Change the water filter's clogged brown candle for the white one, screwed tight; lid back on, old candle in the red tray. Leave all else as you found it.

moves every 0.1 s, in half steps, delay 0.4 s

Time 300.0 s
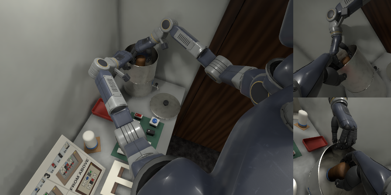C555 R509671430500600500400500494059t513512624i521585626m504586626r487577622l472588609e590634383 L494667414524589539453546425000t516461624i522446625m505445624r488435620l474423608e500643307

hold
R500498497500508500500t500501500e506498501
R500498497500518500500e512502499
R500500497500528500500
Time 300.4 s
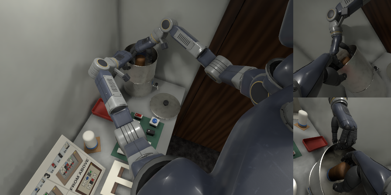C555 R509672430500600500400500494074t515503624i521591625m504592625r488593622l473592608e590634383 L494667414524589539453546425000t516461624i522446625m505445624r488435620l474423608e500643307

R499500496500534500500
R498500497500538500500
R496500495500538500500
R496500495502538499500 Lt504477490i499509497l500504500
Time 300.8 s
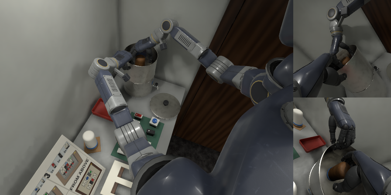C555 R509671430500600500400500503074t515503624i521591625m504591625r488591621l473591608e592634383 L494667414524589539453546425000t516461624i522446625m505445624r488435620l474423608e500642307

R499500498502538499500
R499500498500538500500
R498500497500538500500
R496498498500538500500
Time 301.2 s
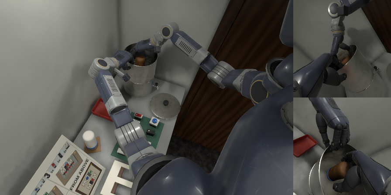C555 R509672430500600500405500531073t515503624i521591625m504591625r488591621l473591608e594638380 L494667414524589539453546425000t516461624i522446625m505445624r488435620l474423608e500642307

R496500498500538500500
R498498497500538500500
R498498497502538499500
R498500497502538499500e486500501
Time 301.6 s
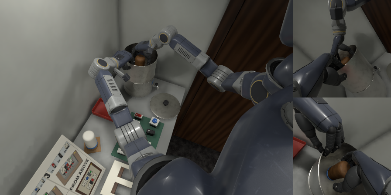C555 R509672431500600500418500557073t515503624i521591625m504591625r488591621l473591608e594641377 L494667414524589539453546425000t516461624i522446625m505445624r488435620l474423608e500642307

R499500498500538500500
R497498500500538500500
R499500498500538500500
R499500498502538499500
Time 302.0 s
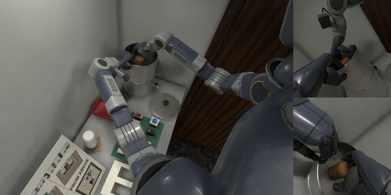C555 R508672431500600500438500578073t515503624i521591625m504591625r488591621l473591608e592643375 L494667414524589539453546425000t516461624i522446625m505445624r488435620l474423608e500642307

R500500497502538499500
R500498497500536500500
R500498497500536500500
R499500498500538500500
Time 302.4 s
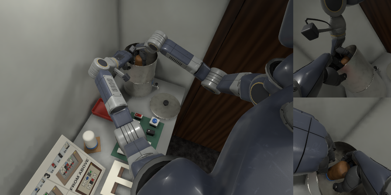C555 R508673431500600500463500593073t515503624i521591625m504591625r488591621l473591608e588643375 L494667414524589539453546425000t516461624i522446625m505445624r488435620l474423608e500643307

R499500498500538500500
R499500498502530499500
R500498497502520499500
R500498497500510500500
